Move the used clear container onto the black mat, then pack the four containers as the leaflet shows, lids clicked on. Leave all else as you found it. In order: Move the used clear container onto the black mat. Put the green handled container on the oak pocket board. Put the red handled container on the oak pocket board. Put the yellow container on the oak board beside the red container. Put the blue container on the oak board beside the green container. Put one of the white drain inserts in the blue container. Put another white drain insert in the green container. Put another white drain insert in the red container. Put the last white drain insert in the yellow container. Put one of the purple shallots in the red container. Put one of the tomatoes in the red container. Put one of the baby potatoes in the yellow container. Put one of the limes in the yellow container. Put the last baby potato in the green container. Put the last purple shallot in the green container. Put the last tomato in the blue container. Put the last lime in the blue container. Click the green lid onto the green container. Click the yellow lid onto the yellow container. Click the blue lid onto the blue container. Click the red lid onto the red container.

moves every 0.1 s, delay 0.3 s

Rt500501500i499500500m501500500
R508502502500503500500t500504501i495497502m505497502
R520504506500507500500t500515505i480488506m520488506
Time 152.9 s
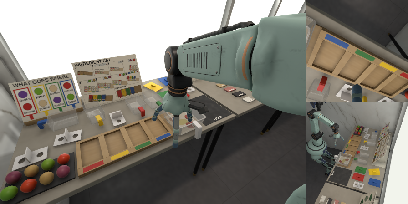C536 R520597342500600500412500453142t500418647i571541647m429541647e542516260 E472536

R533507508500511500500t500511500i491495500m509495500
R544510509500515500500t500506499i499499499m501499499
R550511506500517499500t500503499i496498500m504498500
R552510502500517499500t500497498i502501497m498501497
R552510497500517499500t500507499i495497498m505497498
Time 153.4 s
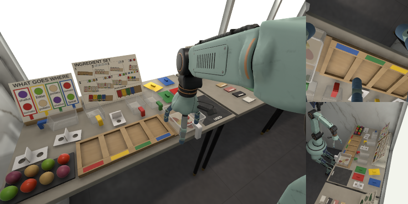C536 R534601345499600500405499468121t500431648i559534649m441534649e541516261 E472536

R550510492500516499500t500510498i497498497m503498497
R541509490500514499500t500511499i492496499m508496499
R531506491500511499500t500508500i491495500m509495500
R519504494500506498500t500506500i490494500m510494500
R508502497t500505500i491495500m509495500
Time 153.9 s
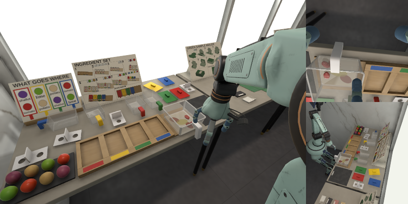C536 R560606343499600500400499498107t500440646i554531647m446531647e540516263 E472536

R501500499500501499500t500505500i496498500m504498500
R500500500
Rt500506500i487492498m513492498
Rt500502500i499499500m501499500
Rt500502500
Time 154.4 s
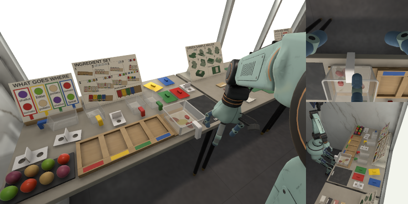C536 R565607341500600500400500504086t500448647i544525647m456525647e540516263 E472536

R498501506
R495504516
R492507527500501500500
R489509536
R487510540500501501500
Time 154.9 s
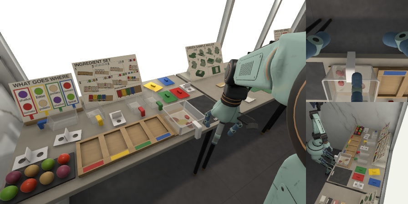C536 R564608344501600500400501504081t500451647i542524647m458524647e541516266 E472536

R487510538501502501500
R489508532
R492506524
R496504514
R499502505
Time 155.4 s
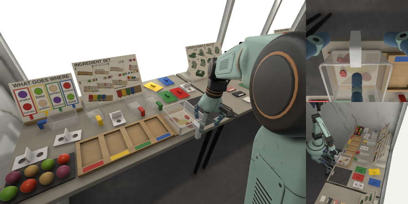C536 R558613364500600500400500507082t500451647i542524647m458524647e544521283 E472536

hold
hold
R499507501t500501500i499500500m501500500
R498515502500499500500
R498520501
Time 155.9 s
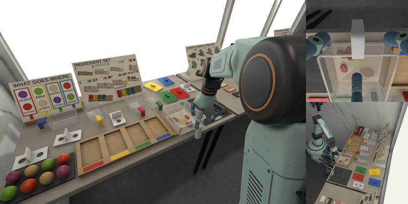C536 R557614367500600500400500507082t500451647i542524647m458524647e544522286 E472536

R499522500t500505500i496497500m504497500
R500519500
R500514500t500505500i496497500m504497500
R500508500t500505500i496498500m504498500
Rt500505500i495498500m505498500
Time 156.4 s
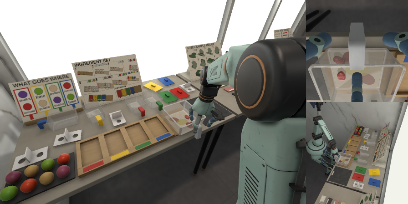C536 R556624368500600500400500506075t500455647i539523647m461523647e544524290 E472536

Rt500505500i495498500m505498500
Rt500505500i495497500m505497500
Rt500505500i495497500m500499500
Rt500505500i495497500m499500500
Rt500505500i495497500
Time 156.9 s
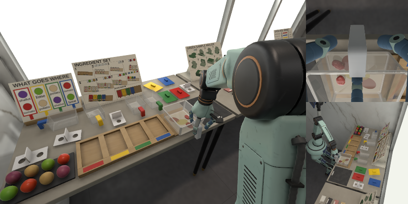C536 R556626368500600500400500506061t500462647i533520647m466520647e544524291 E472536

Rt500505500i495497500
Rt500505500i495497500
Rt500505500i495497500
Rt500505500i495497500
Rt500505500i495497500
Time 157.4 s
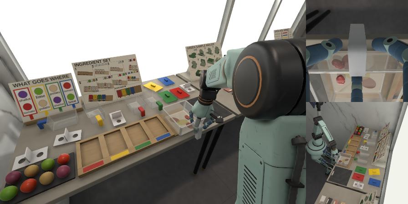C536 R556626368500600500400500506051t500470647i526515647m465520647e544524291 E472536

Rt500505500i495497500
Rt500505500i495497500
Rt500505500i495497500
Rt500505500i499499500
Rt500506498i491495496m509495498
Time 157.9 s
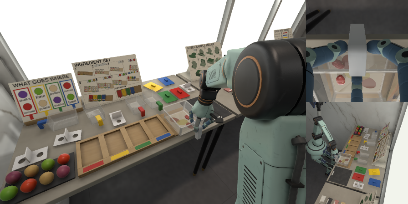C536 R556626368500600500400500506040t500478647i519511647m465520647e544524291 E472536

Rt500517491i477486486m524486491
Rt500525484i467480475m534480483
Rt500520488i473483481m527485488
R500498499t500519489i474483482m525486489
R500492499t500519490
R501485500
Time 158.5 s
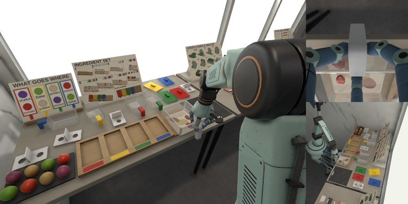C536 R556626368500600500400500506033t500482645i517511646m469517646e544524291 E472536

R500483500
R499485500t500520489i473482481m527486488
R500491501500499500500t500523487i470480477m531484485
R500497500t500526484i467478473m534482482
Rt500527484i466477472m536481481
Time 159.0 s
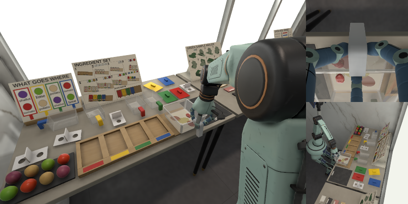C536 R556619368500600500400500506033t500481645i517511646m469517646e544523288 E472536

Rm535481481
R501500502
R507500511
R514501522501500501500
R522503532502501501500
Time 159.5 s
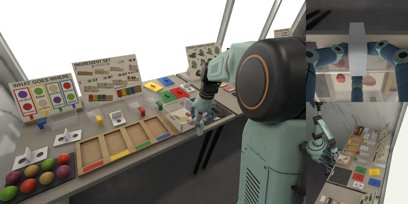C536 R556619368500600499400500505033t500482645i517510646m470518646e544523289 E472536

R528503538
R531503540
R533503540502500500500
R536503536
R540503530502500501500
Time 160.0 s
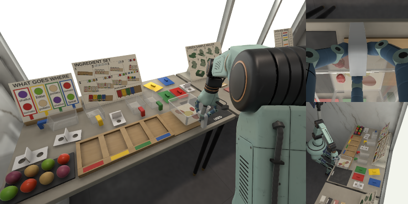C536 R569620385499600500400499506032t500482645i517510646m470517646e550532304 E472536

R545503524
R547503519502500501500i466477471
R541505514
R532509510t500520489i473481481m527485488
R518512506t500507497i490493495m510495497
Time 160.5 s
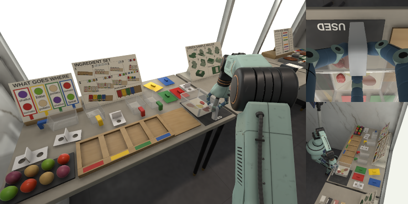C536 R592622401498600502400498505032t500482645i517510646m470517646e564547319 E472536

R506513501t500499500i501500500m499501500
R499508499t500497500i503501500m498502500
Rt500496500i504502500m496503500
Rt500479500i519511499m485509500
Rt500471500i521512500m485509501
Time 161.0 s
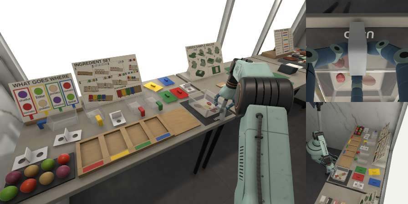C536 R601627404498600502400498505037t500479646i519511647m468518646e569552323 E472536

Rt500480500i516509500m491505500
Rt500493500m500499500
Rm505497500
Rm505497500
hold
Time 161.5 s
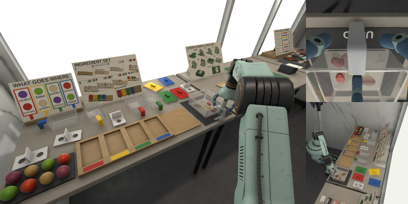C536 R601627404498600503400498505079t500453646i539523647m455526647e569552323 E472536

hold
R499489500
R495479499500499500500
R482475497500498500500
R469477496500497499500
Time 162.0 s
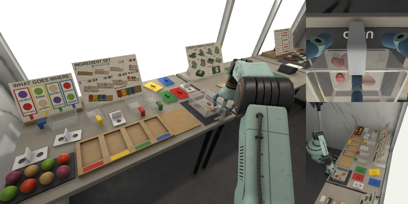C536 R600625404498600503400498505076t500454646i539523647m460523647e568552322 E472536

R459482494499496499500
R454490493499495500500
R454495493499495500500
R456498492499495500500
R458502493499495500500
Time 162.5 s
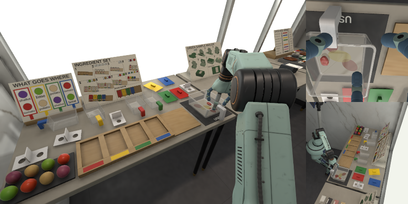C536 R583615401499600502400499499076t500454646i539523647m460523647e559543317 E472536

R460506493499495499500
R470510495
R482510497500498500500
R492506499
R498502499
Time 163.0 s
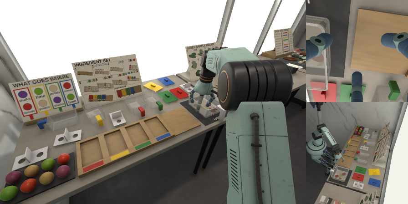C536 R562617397500600501400500491076t500454646i539523647m460523647e549538312 E472536

hold
hold
hold
B504503498
B512509495
B520515491
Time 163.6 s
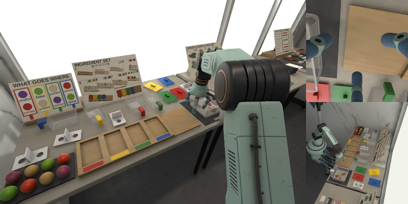C536 R559619397500600501401500490076t500454646i539523647m460523647e548538312 E472536

R497500502499500500500 B528521488
R499500501 B535525485
B540529483
B543532481
B545533480
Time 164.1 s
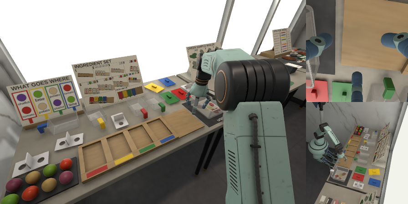C536 R559618397499600501401500490076t500454646i539523647m460523647e546538314 E472536

B546533480
B544532480
B542530481
B538528483
B531524486
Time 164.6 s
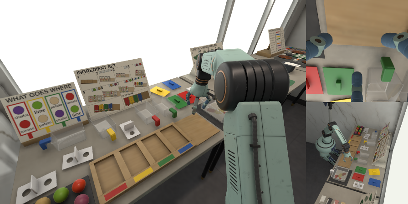C536 R559619397500600501401500490076t500454646i539523647m460523647e546538314 E472536

B525519489
B518513492
B510507496
hold
hold
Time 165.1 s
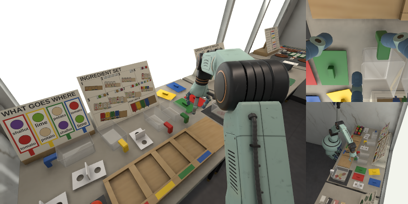C536 R560618397500600501401500490076t500454646i539523647m460523647e548538313 E472536

hold
hold
hold
hold
hold
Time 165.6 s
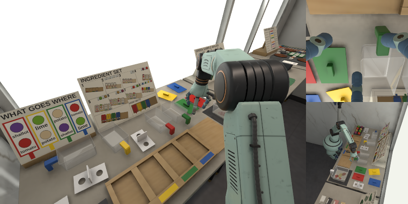C536 R559619397500600501401500490076t500454646i539523647m460523647e548538312 E472536

E500507
E500528
E499556
E499576
E499574
E499552
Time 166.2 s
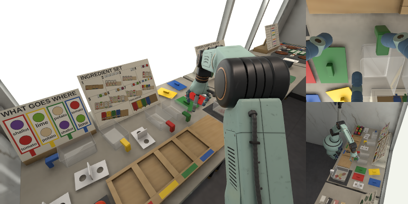C540 R559617397500600501401500490076t500454646i539523647m460523647e548537313 E472540

hold
hold
hold
hold
hold
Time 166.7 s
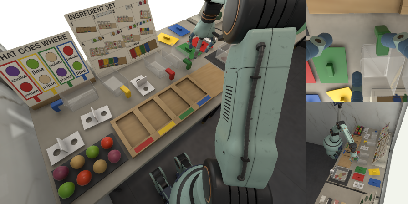C557 R558611401500600501401500489076t500454646i539523647m460523647e548531316 E471557

hold
R492500499500499500500t500505500i497498500m504498500
R483499497500498500500t500506500i492495499m508495499
R475498495500497500500t500504500i496498500m504498500
R472498495499497500500t500509500i492495500m508495500
R476499496499498500500t500508499i492495499m509495499
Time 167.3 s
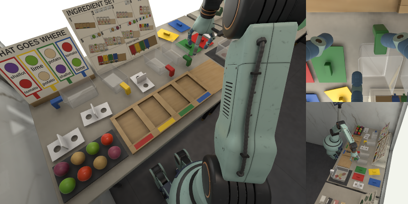C558 R554611400500600501401500487069t500458646i537521646m463521647e546530315 E471557

R484500497500498500500t500517496i479488493m521488493
R492500498t500502500i498499500m503499500
Rt500511497i487493496m512493496
Rt500496502i508504503m492504503
Ri506503502m494503502
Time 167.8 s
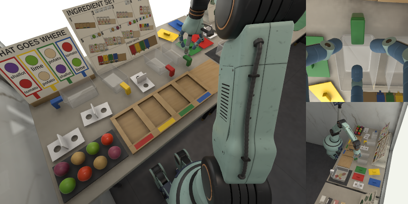C558 R544611398500600500401500483034t500472644i520512643m480512643e542529313 E471557

R500502500t500495502i508504503m493504503
R500509501
R501516501t500499500i500501500
R501521501t500503500i495498499m505497499
R501522500500501500500i496498500m504498500
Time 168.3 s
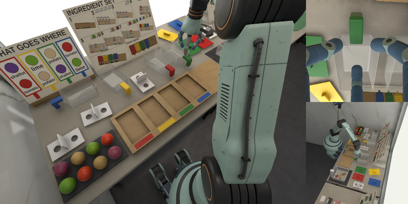C558 R544612398500600500401500483045t500469646i527515646m473515646e542529314 E471557

R501519500t500504500m504498500
R500514500t500504501i497498501m503498501
R500507500i497498500m504498500
Rt500504500i496498500m504498500
R500500499t500506500i496497500m505497500
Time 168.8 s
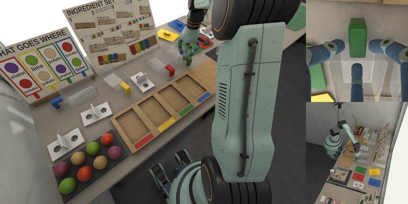C558 R544623398500600500401500484037t500473646i523513646m478513646e542532316 E471557

Ri496498500
R500500500t500505500i496497500m504497500
Rt500500499i501500500m505497500
Ri501500500
Rt500509496i490494495m508495495
